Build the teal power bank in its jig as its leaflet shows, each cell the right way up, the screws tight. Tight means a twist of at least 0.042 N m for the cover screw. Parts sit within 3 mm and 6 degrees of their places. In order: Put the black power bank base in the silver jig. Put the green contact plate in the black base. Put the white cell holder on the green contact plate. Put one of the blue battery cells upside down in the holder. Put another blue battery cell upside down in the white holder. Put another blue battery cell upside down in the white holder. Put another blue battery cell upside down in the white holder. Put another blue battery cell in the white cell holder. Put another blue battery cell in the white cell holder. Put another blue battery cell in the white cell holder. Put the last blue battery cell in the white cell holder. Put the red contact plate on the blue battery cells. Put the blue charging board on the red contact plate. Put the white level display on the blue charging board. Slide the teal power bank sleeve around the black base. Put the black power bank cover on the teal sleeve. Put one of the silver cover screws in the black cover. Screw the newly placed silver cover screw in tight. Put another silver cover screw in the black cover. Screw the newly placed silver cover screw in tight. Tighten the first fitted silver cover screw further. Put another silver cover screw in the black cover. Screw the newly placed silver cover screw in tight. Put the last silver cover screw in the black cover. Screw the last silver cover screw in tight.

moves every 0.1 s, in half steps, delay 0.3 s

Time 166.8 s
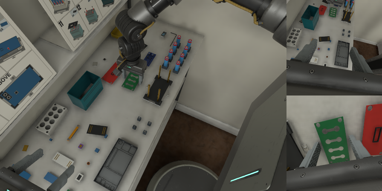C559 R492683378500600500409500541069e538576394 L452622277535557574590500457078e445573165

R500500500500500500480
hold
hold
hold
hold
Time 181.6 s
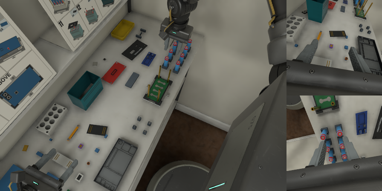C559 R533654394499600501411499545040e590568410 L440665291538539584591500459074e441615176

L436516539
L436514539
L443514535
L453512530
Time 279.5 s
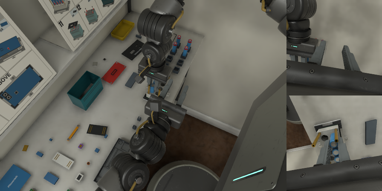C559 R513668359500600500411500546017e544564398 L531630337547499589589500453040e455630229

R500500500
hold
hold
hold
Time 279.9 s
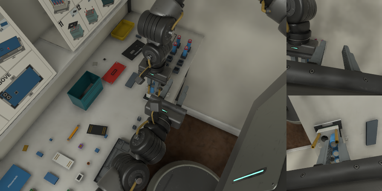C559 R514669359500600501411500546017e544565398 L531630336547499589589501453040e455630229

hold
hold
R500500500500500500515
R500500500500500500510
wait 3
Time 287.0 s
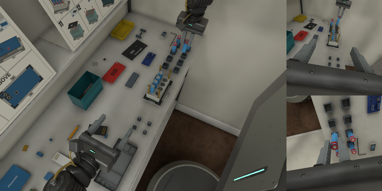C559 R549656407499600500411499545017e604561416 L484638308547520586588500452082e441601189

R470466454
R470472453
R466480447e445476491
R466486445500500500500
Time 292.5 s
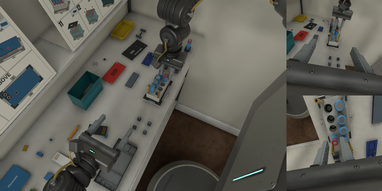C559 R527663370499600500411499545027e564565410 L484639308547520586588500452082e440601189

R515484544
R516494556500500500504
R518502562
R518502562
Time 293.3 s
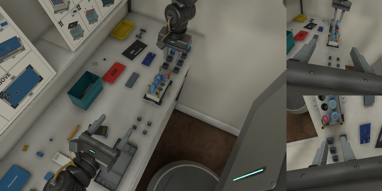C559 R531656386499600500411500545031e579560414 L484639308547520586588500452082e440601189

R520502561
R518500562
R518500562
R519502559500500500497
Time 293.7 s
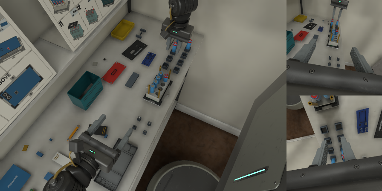C559 R535656398500600500411500545031e587560415 L484639308547520586588500452082e441600190

R518510555
R514520550
R511536538
R507548525
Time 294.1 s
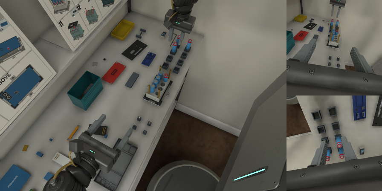C559 R539656411500600500411500545032e594561416 L484639308547520586588500452082e441600190

R504552513
R502546508
R501534502
R500520500
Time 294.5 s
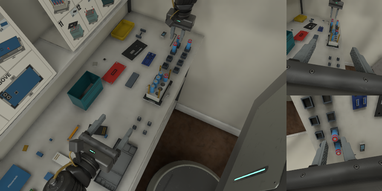C559 R541663419500600500411500546031e595564416 L484639308547520586588500452082e441600190

hold
hold
R499500498
hold
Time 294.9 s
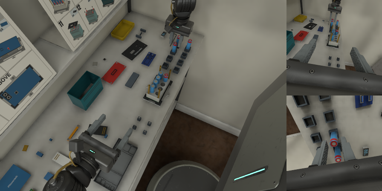C559 R542671420500600500411500546031e593569416 L484639308547520586588500452082e441600190

R500500500500500500478
hold
hold
hold
hold
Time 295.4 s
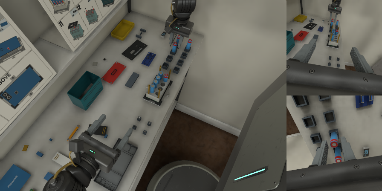C559 R542671420500600500411500546028e593569416 L484639308547520586588500452082e441600190

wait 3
R501492498
R501484498
R499468498
R499456496
R496448487
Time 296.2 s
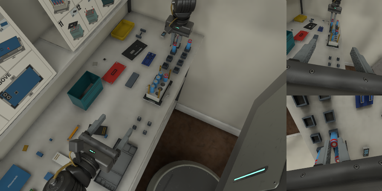C559 R542671420500600500411500545017e593569416 L484639308547520586588500452082e441600190

R495448476
R492452465
R490454457
R487456454
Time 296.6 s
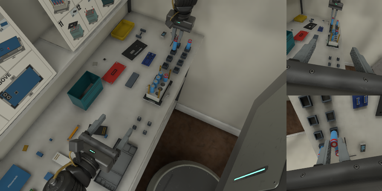C559 R541663419500600500411500546017e595564416 L484639308547520586588500452082e441600190

R486456452
R488458449
R486460450e480470495
R485466448e471460492
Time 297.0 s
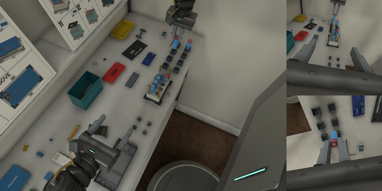C559 R539653411499600500411499545017e595560416 L484639308547520586588500452082e441600190

R484472444
R482480438
R477486436e455482490
R477492436
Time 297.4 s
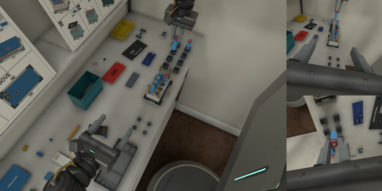C559 R536645400500600500411500546017e591553415 L484638308547520586588500452082e441600190

R479492435
R477494436
R478498438
R477502440
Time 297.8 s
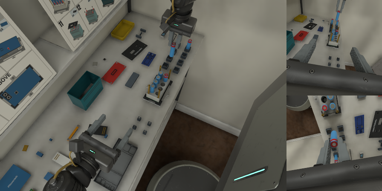C559 R532641387500600500411500546017e582549413 L484639308547520586588500452082e441600190

R478508446
R483524455
R488540466e457522487
R494554479
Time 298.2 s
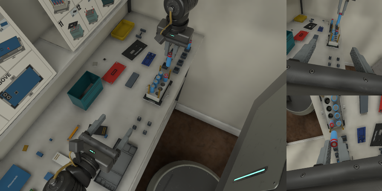C559 R528641374500600500411500546017e570549410 L484638308547520586588500452082e441600190

R497560490
R501558498
R500550500
R500536500
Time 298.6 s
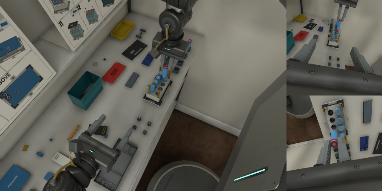C559 R525648367500600500411500546017e561553407 L484638307547520586588500452082e441600190

R500520500
R500508500
hold
R500500500
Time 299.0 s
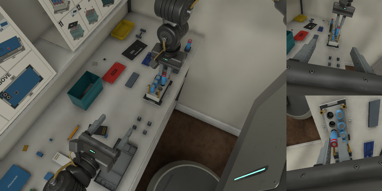C559 R525659366500600500411500546017e559562407 L484639308547520586588500452082e441600190

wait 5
R502500499
R502502499
R502504499
hold
R500502500
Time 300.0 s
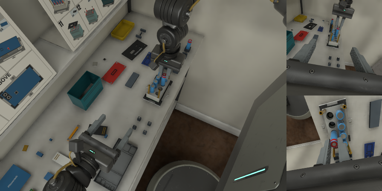C559 R524660366500600500411500545017e559563407 L484639308547520586588500452082e441600190

R499504498
R501508498
R501510498
R500508500
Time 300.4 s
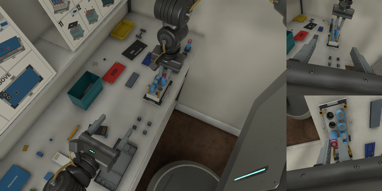C559 R525661366500600500411500546017e559563407 L484639308547520586588500452082e441600190

R500508500
R500508500
R500506500
R500504500
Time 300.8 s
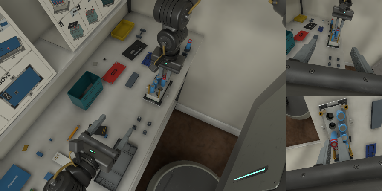C559 R525663366500600500411500546017e559565407 L484639308547520586588500452082e441600190

hold
hold
hold
R500500500500500500514
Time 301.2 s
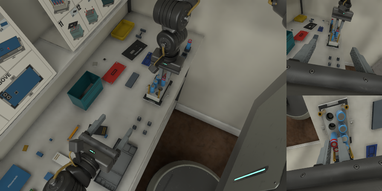C559 R525664366500600500411500546017e559566407 L484639308547520586588500452082e441600190

R500500500500500500510
hold
hold
hold
hold
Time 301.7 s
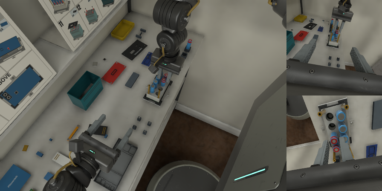C559 R525664366500600500411500545027e559566407 L484639308547520586588500452082e441600190

R500492500
R500484500
R500470500
R503462503
R511464516e521466507
R519474530
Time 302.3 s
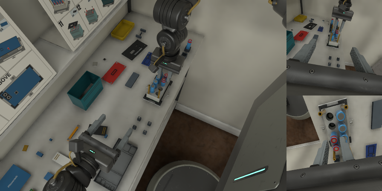C559 R525663366500600500411500546027e559565407 L484639308547520586588500452082e441600190

R529486544
R534496555
R536500558
R535502557500500500505
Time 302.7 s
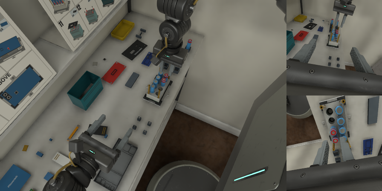C559 R526656369500600500411500546027e563559409 L484639307547520586588500452082e441600190

R535500557
R534500555
R533500557500500500497
R533502557e554496507
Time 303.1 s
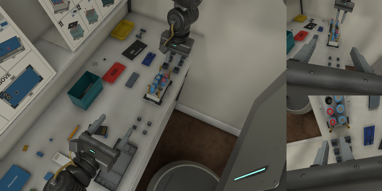C559 R534656381500600500411500545027e577559413 L484638308547520586588500452082e441600190

R534502559
R536502558
R537502556
R534500555
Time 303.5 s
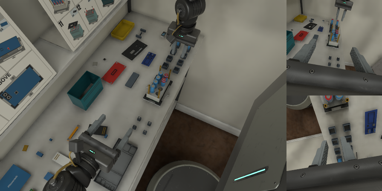C559 R541656393500600499411500545029e590559416 L484638308547520586588500452082e441600190

R534500555
R536500554502500499504
R534500555
R531502556
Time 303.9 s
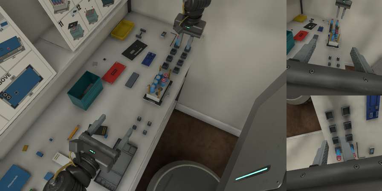C559 R548656405500600499411500545029e601560416 L484639308547520586588500452082e441600190

R528510552
R526520547
R519536536
R512548528
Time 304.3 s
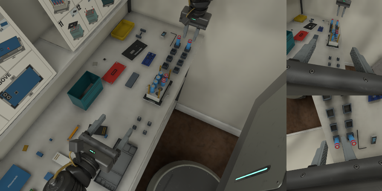C559 R555656416500600500411500545033e610561416 L484638308547520586588500452082e441600190

R506550515
R502546506500500500503
R500534500
R501522498
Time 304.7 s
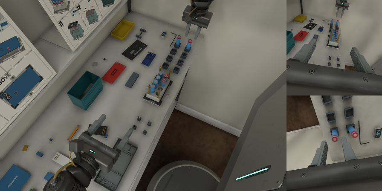C559 R559663424500600500411500545033e611564416 L484638308547520586588500452082e441600190

R501510498500500500495
hold
hold
R499498498500500500505
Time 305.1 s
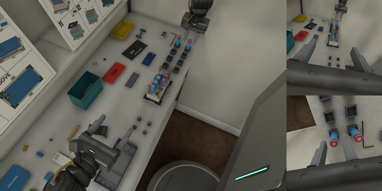C559 R560671425500600500411500545036e609568416 L484639308547520586588500452082e441600190

hold
hold
R500500500
hold
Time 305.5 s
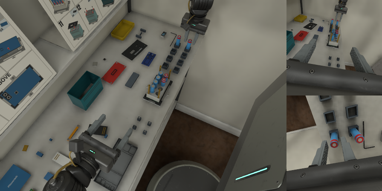C559 R560671425500600500411500545031e609568416 L484639308547520586588500452082e441600190

hold
R500500500500500500478
hold
hold
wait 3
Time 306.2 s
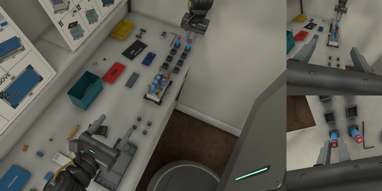C559 R560671425500600500411500545018e609568416 L484639308547520586588500452082e441600190

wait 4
R500492500
R500484500
R499468498
R498454494
R492446486
R483446478
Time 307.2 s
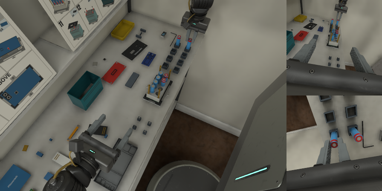C559 R560669425500600500411501545017e610567416 L484639308547520586588500452082e441600190

R477450469
R472456462500500500500
R471456456
R472456454
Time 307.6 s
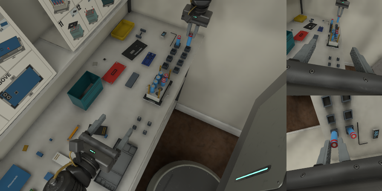C559 R557658421500600500411500545017e612563416 L484638308547520586588500452082e441600190

R472458454
R470460453e466472499
R468466453
R469474451e458464498
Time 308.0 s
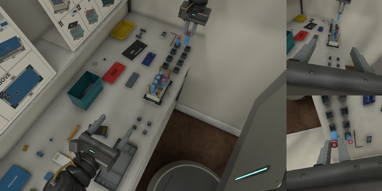C559 R552649413500600500411500546017e608559416 L484639308547520586588500452082e441600190

R470486446
R467492443
R466496439
R466496439e441486492
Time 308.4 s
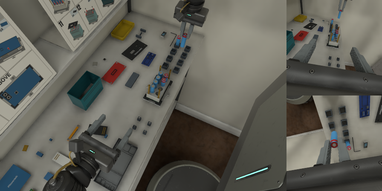C559 R545642402500600500411500546017e601553416 L484638308547520586588500452082e441599190

R466496439
R463494438
R463496438
R464496440
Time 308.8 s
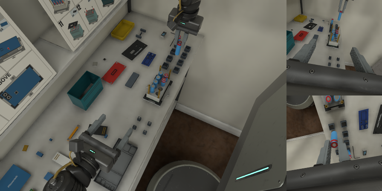C559 R538642390500600500411500546017e590550415 L484639308547520586588500452082e441599190

R466496439
R465496437
R468500439e432492474
R469504444
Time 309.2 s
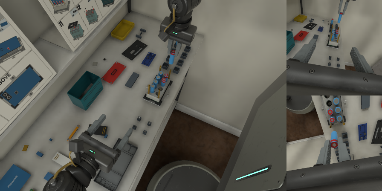C559 R530641377500600500411500546017e576548412 L484638308547520586588500452082e441599190

R475518455
R480534466
R488552481
R495562491
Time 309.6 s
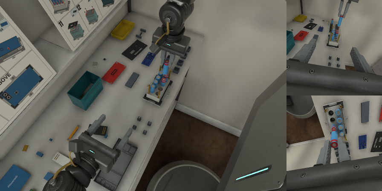C559 R524641366500600500411500546017e562547407 L484638308547520586588500452082e441599190

R499562496
R499554498
R502538499
R502524499
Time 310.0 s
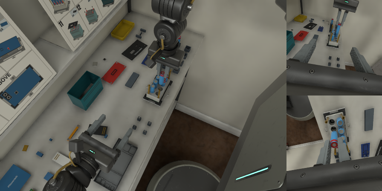C559 R521653361500600500411500546017e554555404 L484639308547520586588500452082e441599190

R502510499
hold
hold
hold
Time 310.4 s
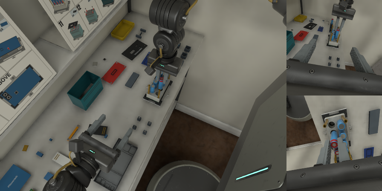C559 R521660361500600500411500546017e553562404 L484639308547520586588500452082e441599190

R501500498
R503500497
R503500495
R503500497
hold
R502502499
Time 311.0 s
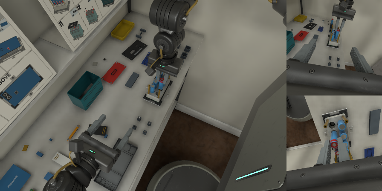C559 R522660361500600500411500546017e553563404 L484639308547520586588500452082e441599190

R500504500
hold
R500502500
R499504498e495496497
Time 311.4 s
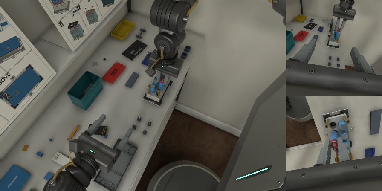C559 R522660360500600500411500546017e553563404 L484639308547520586588500452082e441599190

R500508500
R500500500
hold
hold
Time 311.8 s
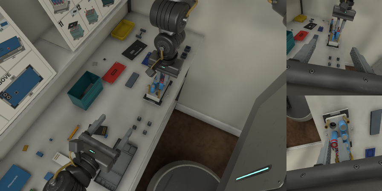C559 R522661360500600500411500545017e552563404 L484638308547520586588500452082e441599190

hold
hold
hold
R500498500
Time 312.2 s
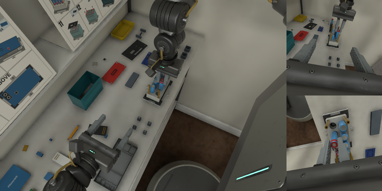C559 R522661360500600500411500545017e552563404 L484639308547520586588500452082e441599190

hold
R498498501
hold
hold
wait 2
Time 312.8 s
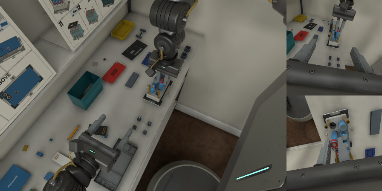C559 R522661360500600500411500546017e552562404 L484639308547520586588500452082e441599190

R499500502
R499502502
hold
R500502500
R500502500
hold
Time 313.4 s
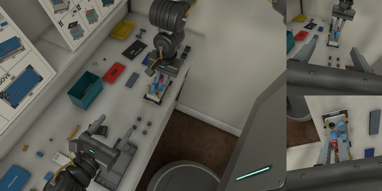C559 R521661361500600500411500545017e552562404 L484639308547520586588500452082e441599190

R500502500
R500504500
R500508500
R500510500
